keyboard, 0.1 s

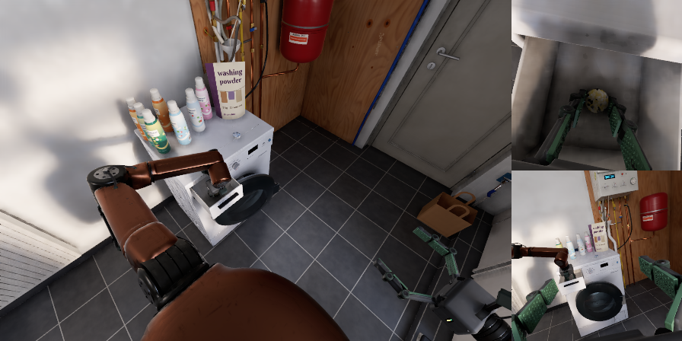R 352 522 177, -51 7 86, 86 -6 51, 138. L -199 887 564, -23 92 30, 79 0 61, 40. Camera 1649, 0 79 62, 100 0 0

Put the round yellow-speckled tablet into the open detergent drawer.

L> f1 x13
